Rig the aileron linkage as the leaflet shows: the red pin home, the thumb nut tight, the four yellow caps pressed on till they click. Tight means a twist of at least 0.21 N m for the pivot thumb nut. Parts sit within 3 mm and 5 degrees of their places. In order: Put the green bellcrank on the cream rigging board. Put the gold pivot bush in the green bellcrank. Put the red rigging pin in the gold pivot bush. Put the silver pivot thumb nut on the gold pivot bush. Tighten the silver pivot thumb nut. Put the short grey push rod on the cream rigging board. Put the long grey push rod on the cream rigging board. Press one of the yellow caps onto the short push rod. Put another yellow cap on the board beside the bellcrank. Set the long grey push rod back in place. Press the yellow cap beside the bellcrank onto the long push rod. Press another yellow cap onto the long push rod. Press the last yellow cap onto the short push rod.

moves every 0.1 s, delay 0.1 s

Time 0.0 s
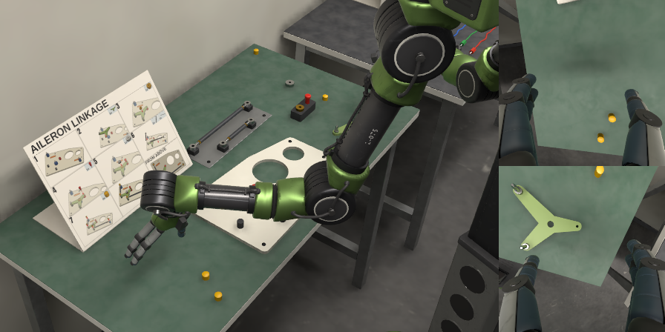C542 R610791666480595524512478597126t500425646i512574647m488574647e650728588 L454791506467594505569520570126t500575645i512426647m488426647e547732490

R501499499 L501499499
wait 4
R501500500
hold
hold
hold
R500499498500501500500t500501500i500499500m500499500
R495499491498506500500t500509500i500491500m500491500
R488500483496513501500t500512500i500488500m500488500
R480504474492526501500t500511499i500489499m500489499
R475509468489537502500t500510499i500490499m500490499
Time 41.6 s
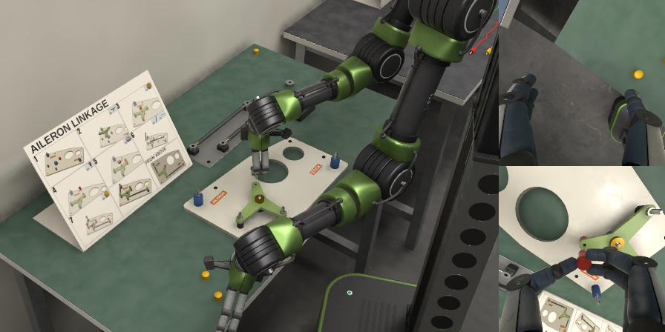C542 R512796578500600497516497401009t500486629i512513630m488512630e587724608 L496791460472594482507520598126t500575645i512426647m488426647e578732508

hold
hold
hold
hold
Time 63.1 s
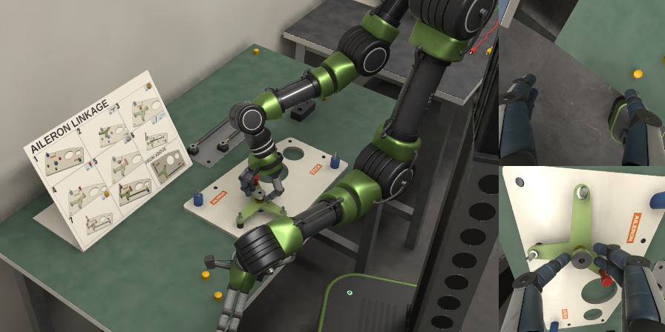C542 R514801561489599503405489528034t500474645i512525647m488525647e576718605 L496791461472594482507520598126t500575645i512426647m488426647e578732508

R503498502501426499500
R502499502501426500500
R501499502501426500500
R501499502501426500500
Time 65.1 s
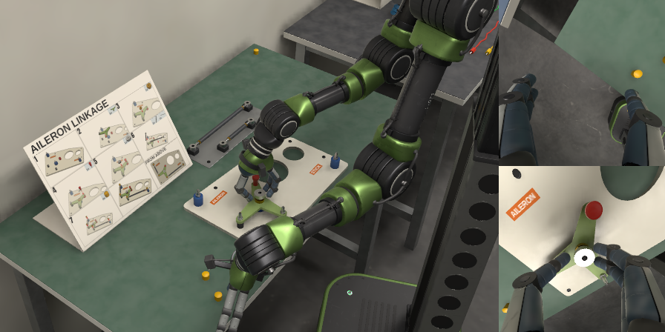C542 R514801561509599504590490542034t500474645i512525647m488525647e596729613 L496791461472594482507520598126t500575645i512426647m488426647e578732508

hold
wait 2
R502499502
R503499502
hold
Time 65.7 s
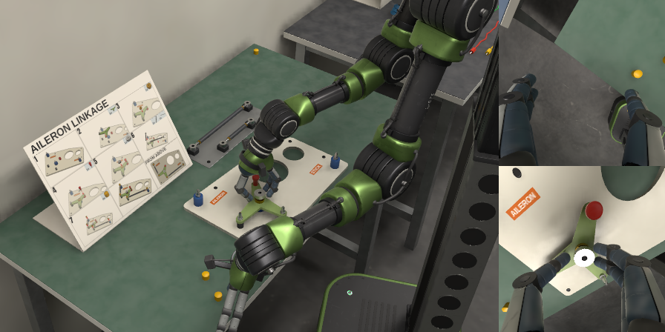C542 R514801561509599504590490541034t500474645i512525647m488525647e596729613 L496791461472594482507520598126t500575645i512426647m488426647e578732508

hold
hold
R501500501500504500500t500504500i500494500m500495500
R501500501500509500500
R501499501500519500500t500504500i500494499m500495500
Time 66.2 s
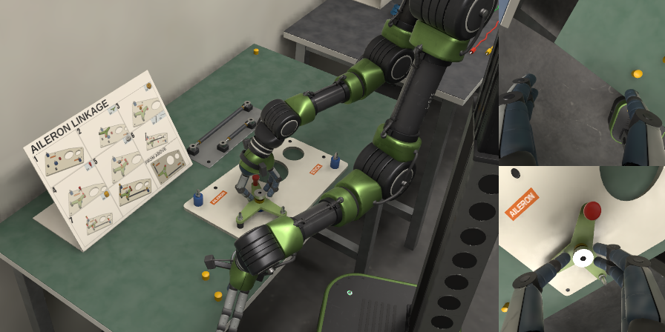C542 R514801561509599504591490541032t500475645i512524647m488524647e596729614 L496791461472594482507520598126t500575645i512426647m488426647e578732508

R501499501500531500500t500504500i500496499m500495500
R501499502500547500500t500501500i500499500m500499500
R502499502500561500500t500507497i500494498m500495498
R502499501500569500500t500513495i500490497m500490497
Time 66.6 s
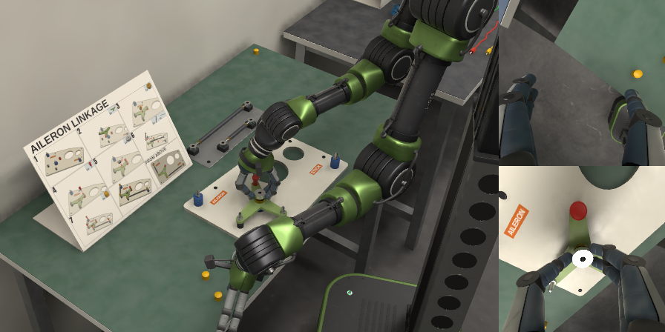C542 R514801561511599500599489501024t500478646i512519647m488520647e595728611 L496791461472594482507520598126t500575645i512426647m488426647e578732508

R501499501501573500500t500517493i500487495m500488495
R502499501501574500500m500488496
R502498501501574500500t500517494i500488496m500488496
R502498501501574500500
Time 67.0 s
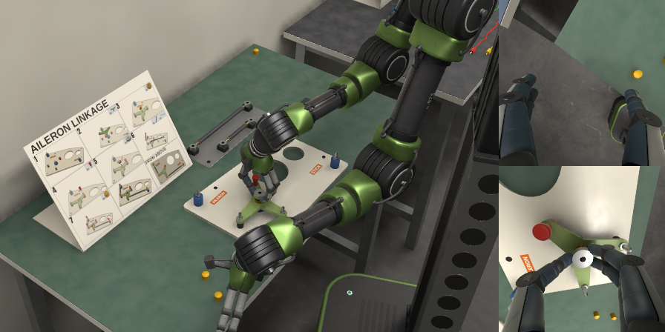C542 R514802562507599491566488425021t500480644i512517646m488518646e588724604 L496791461472594482507520598126t500575645i512426647m488426647e578732508

R502498500501574500500
R502498500501574500500
R502498500500574499500
R502498500500574499500
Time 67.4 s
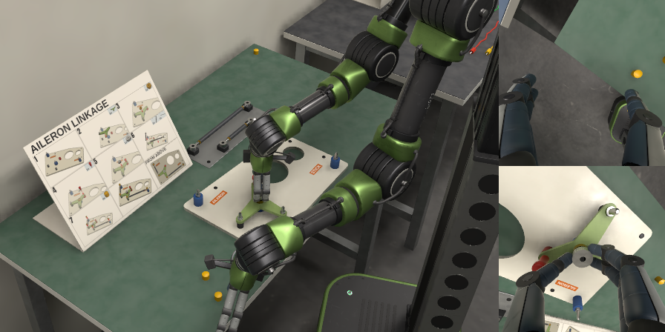C542 R515802562499599489496489401021t500480644i512517646m488518646e581719600 L496791461472594482507520598126t500575645i512426647m488426647e578732508

R502498499499575499500
R502498499499575499500
R502498499499575499500
R501498499499574499500
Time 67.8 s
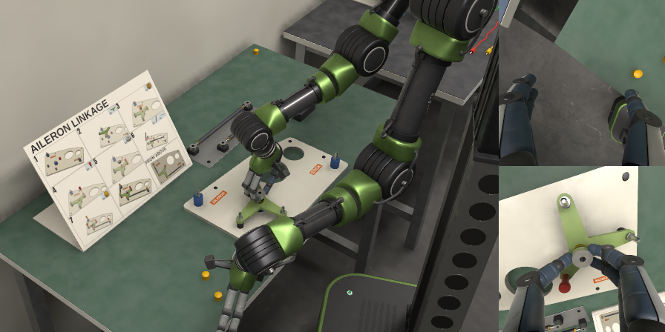C542 R515802562490599494421489440021t500480644i512517646m488518646e574715599 L496791461472594482507520598126t500575645i512426647m488426647e578732508

R501499498499574499500
R501499498498574500500
R500498499498575500500
R500499499498575500500
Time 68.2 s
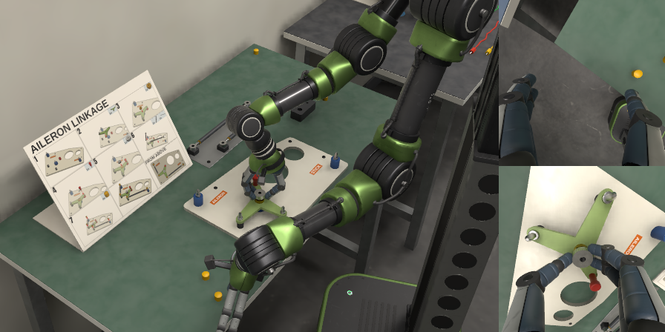C542 R515802561489599505406488533021t500480644i512517646m488518646e577719606 L496791461472594482507520598126t500575645i512426647m488426647e578732508

R500499499498575500500
R499499499498575501500
R499499500498575501500
R499499500499574502500
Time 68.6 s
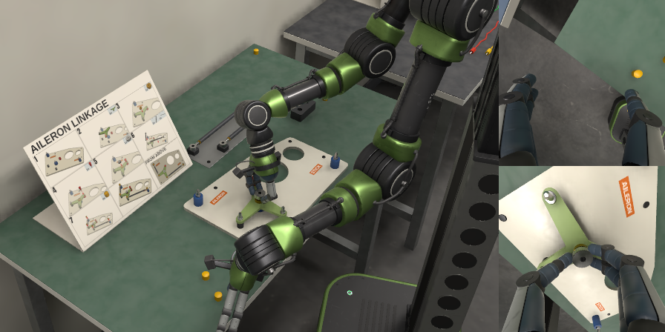C542 R515802561497599512466488593021t500480644i512517646m488518646e586725612 L496791461472594482507520598126t500575645i512426647m488426647e578732508

R499499501499574502500
R500499501499571502500
R500499501499568502500
R500498501498550502500
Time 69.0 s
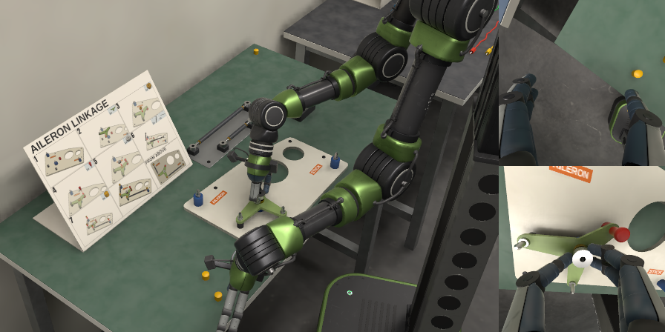C542 R515802561505599511539488591021t500479644i512517646m488518646e592728614 L496791461472594483507520598126t500575645i512426647m488426647e578732508

R500498500499529502500
hold
Rt500513496i500490497m500491497
Rt500511496i500492497m500492497
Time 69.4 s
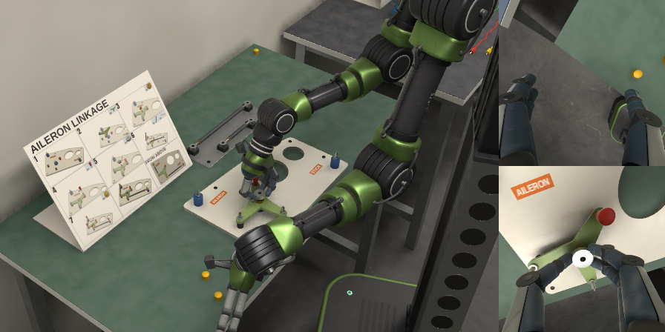C542 R514802561508599507575489565021t500480644i512517646m488518646e595729614 L496791461472594482507520598126t500575645i512426647m488426647e578732508

Rt500510497
Rm500492497
Rt500509497i500492497m500493497
R501499501499497500500t500504499i500496499m500496499
R501499501500493500500t500499500i500501500m500500501
R501499500500484500500t500498500i500501500m500501500
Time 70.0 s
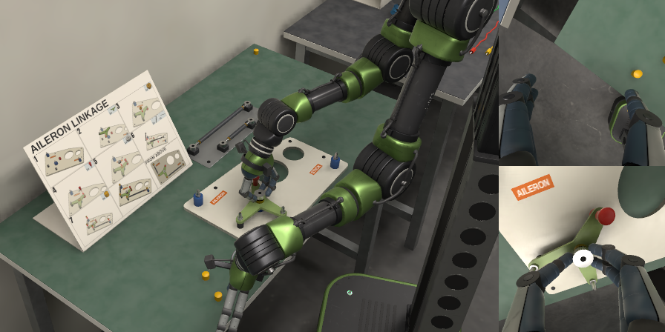C542 R514802561508599507574490566022t500479645i512518647m488519646e595729614 L496791461472594482507520598126t500575645i512426647m488426647e578732508

R502499500500474500500t500497500i500503500m500503500
R502499501500459500500t500496500i500503500m500504500
R502499501500445500500t500498500m500503500
R502499500499434500500t500499500i500504500m500503500
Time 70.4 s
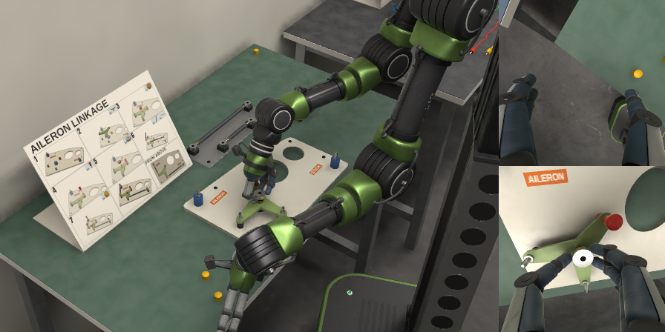C542 R515801561506599509554489583028t500476645i512521647m488522647e594729614 L496791461472594482507520598126t500575645i512426647m488426647e578732508

R502499500499429500500t500499501
R502499500499427500500
R502499500499426499500
R502499500499426499500
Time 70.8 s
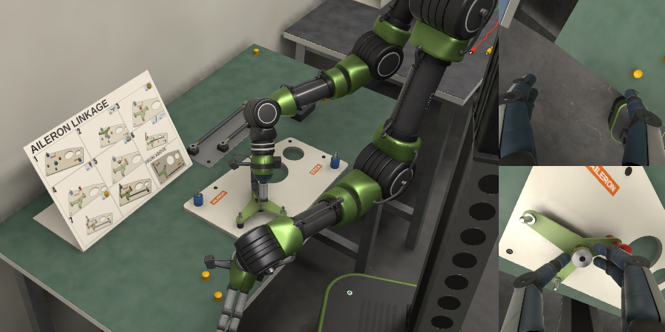C542 R515802561496599511467489594034t500474646i512525647m488525647e585724611 L496791461472594482507520598126t500575645i512426647m488426647e578732508

R503499501500426499500
R503499502500426499500
R503498502501426499500
R502498502501426499500
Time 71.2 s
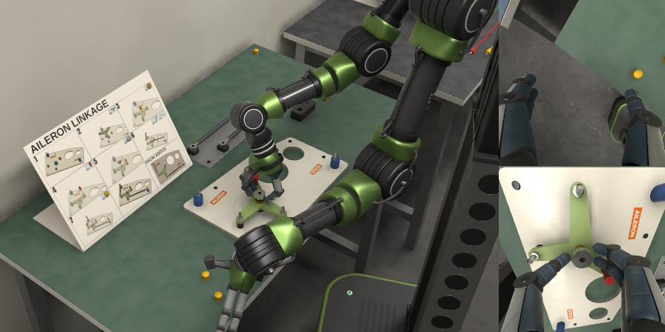C542 R515802561490599504411489545034t500474646i512525647m488525647e578720607 L496791461472594482507520598126t500575645i512426647m488426647e578732508

R502498502501426500500
R502499503501426500500
R502499502501426500500
R502499502501426500500
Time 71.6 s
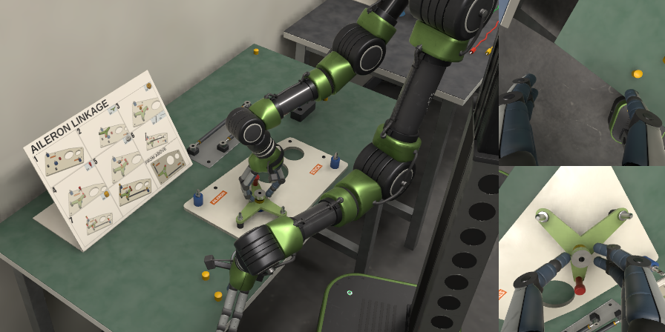C542 R515802561490599494414488450034t500474646i512525647m488525647e574715600 L496791461472594482507520598126t500575645i512426647m488426647e578732508

R501499502501426500500
R500499502501426500500
R500499502501426501500
R500499501501426501500
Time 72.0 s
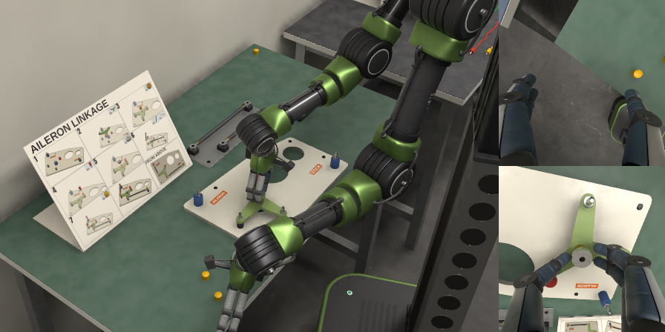C542 R515801561499599489483488402034t500474646i512525647m488525647e580718600 L496791461472594482507520598126t500575645i512426647m488426647e578732508

R500499501501426501500
R500499501500426501500
R500499501500426501500
R500499500499426501500
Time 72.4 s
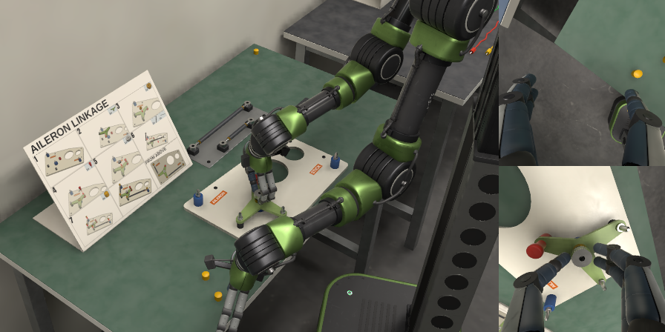C542 R515801561508599492564488424034t500474646i512525647m488525647e589725605 L496791461472594482507520598126t500575645i512426647m488426647e578732508

R500499500499426501500
R500499500499428501500
R500499500499431502500
R500499499498442502500
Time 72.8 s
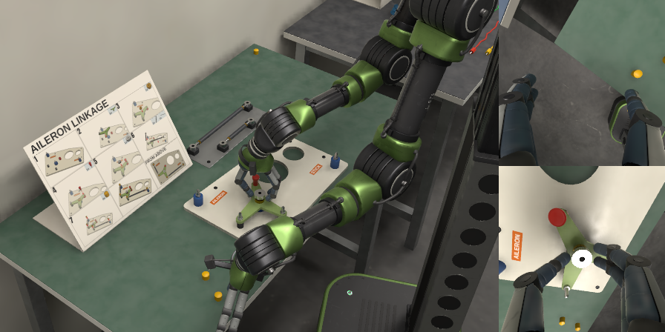C542 R515801562512599500599488490034t500474646i512525647m488525647e594728610 L496791461472594482507520598126t500575645i512426647m488426647e578732508

R500499500498463502500
R500499500
hold
hold
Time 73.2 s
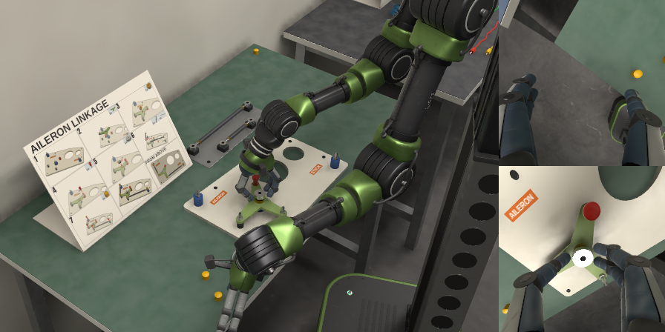C542 R514801561509599504590490541034t500474646i512525647m488525647e596729614 L496791461472594482507520598126t500575645i512426647m488426647e578732508

R501500501500500500500
hold
hold
R502499501500504500500t500503500i500497500m500497500
R502499501500509500500t500506500i500495500m500495500
